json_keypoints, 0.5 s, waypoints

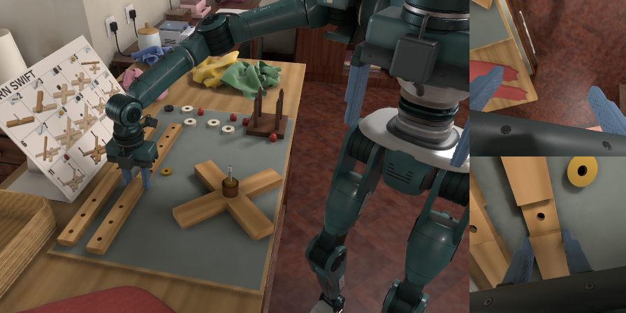R 513 -474 23, 0 -1 -100, -49 87 -1, 36. L 503 97 416, 0 0 -100, 0 100 0, 110. Base. Camera 890 199 645, -59 -54 -59, -67 74 0
{"right": {"points": [512.7, -472.9, 143.2, 526.8, -498.7, 23.5, 499.1, -449.8, 22.9]}, "left": {"points": [502.7, 97.2, 536.0, 502.8, 162.2, 416.0, 502.9, 32.2, 416.0]}, "base": [0.0, 0.0, 0.000]}

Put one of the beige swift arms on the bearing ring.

{"right": {"points": [510.2, -467.2, 158.2, 515.0, -477.3, 38.3, 505.6, -459.6, 38.1]}, "base": [-0.1, 0.1, 0.000]}
